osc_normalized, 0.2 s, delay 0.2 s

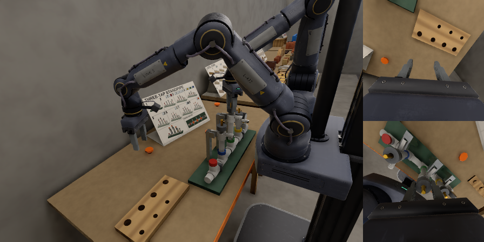R 306 43 267, 0 0 -100, 71 -71 0, 38. L 522 418 241, 0 0 -100, -30 95 -1, 56. Base. Camera 19 824 628, 53 -72 -45, -83 -55 -9

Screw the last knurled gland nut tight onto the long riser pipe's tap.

[0.001, -0.002, 0.001, 0.001, 0.000, -0.004, 0.10, 0.001, -0.003, 0.001, 0.000, 0.000, 0.000, -0.02, 0.000, 0.000, 0.000]
